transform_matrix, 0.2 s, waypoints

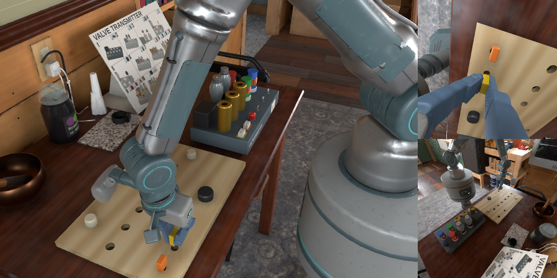R 341 331 60, 4 -20 -98, 98 22 0, 11. Camera -32 693 696, 48 -64 -59, -80 -60 0
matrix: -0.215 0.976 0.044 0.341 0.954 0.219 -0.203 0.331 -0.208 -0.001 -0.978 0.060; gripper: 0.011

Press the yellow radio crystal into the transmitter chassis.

matrix: -0.215 0.976 0.045 0.342 0.954 0.220 -0.202 0.325 -0.207 -0.001 -0.978 0.062; gripper: 0.000
